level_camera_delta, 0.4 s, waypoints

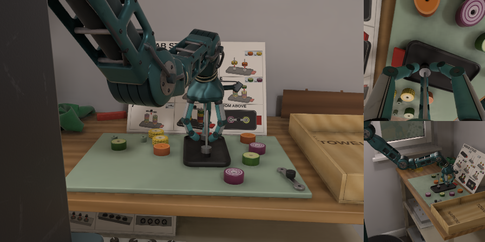R 60 285 841, 0 100 0, -18 0 -98, 28, tips 0 -21 152, 19 11 152, -20 11 152. Camera 331, 0 28 96, 100 0 0

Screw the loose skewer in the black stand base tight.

R500498500500453500503t500498500i501500500m499500500
